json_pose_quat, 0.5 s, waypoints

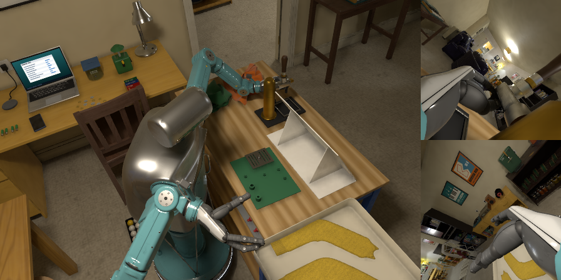R 408 -358 481, 93 37 1, 35 -89 -29, 96, tips 15 -12 123, 21 106 124, 4 106 125. L 479 563 161, 77 -61 15, -62 -78 1, 6, tips 17 -31 124, 21 -59 125, 7 -44 63. Base. Camera 461 -762 1223, -20 65 -73, 98 18 -11
{"right": {"position": [0.408, -0.358, 0.481], "rotation": [0.234, -0.705, -0.029, -0.669], "gripper": 0.096, "thumb": [0.015, -0.012, 0.123], "index": [0.021, 0.106, 0.124], "middle": [0.004, 0.106, 0.125]}, "left": {"position": [0.479, 0.563, 0.161], "rotation": [0.255, 0.615, -0.210, 0.716], "gripper": 0.006, "thumb": [0.017, -0.031, 0.124], "index": [0.021, -0.059, 0.125], "middle": [0.007, -0.044, 0.063]}, "base": [0.000, 0.000, 0.000]}

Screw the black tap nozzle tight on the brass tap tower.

{"left": {"position": [0.480, 0.563, 0.164], "rotation": [0.270, 0.609, -0.225, 0.711], "gripper": 0.008, "thumb": [0.017, -0.029, 0.124], "index": [0.020, -0.061, 0.125], "middle": [0.007, -0.044, 0.064]}}
